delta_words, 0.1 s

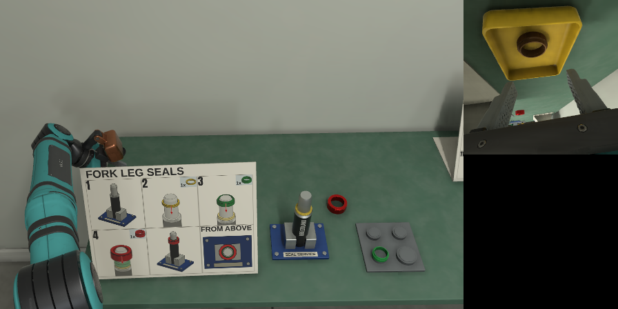R -340 971 854, 64 75 16, -24 0 97, 66. Base. Camera 1041, -1 72 69, 100 2 0

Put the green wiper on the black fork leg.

R right 42 up 58 away 12 tipnear 2 ccw 4 tipleft 7 B500500500
